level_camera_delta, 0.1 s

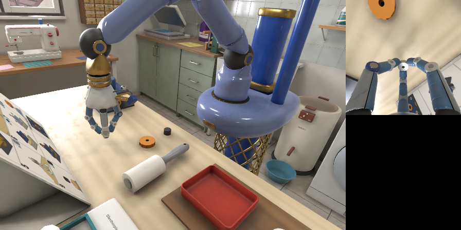R -182 356 530, 0 100 0, -66 1 -75, 20, tips 0 -17 146, 15 9 146, -17 9 146. Base. Camera 410, 3 48 88, 100 -6 0

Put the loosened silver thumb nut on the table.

R502522495499500500485t500509496i489492494m513493493 B500500500
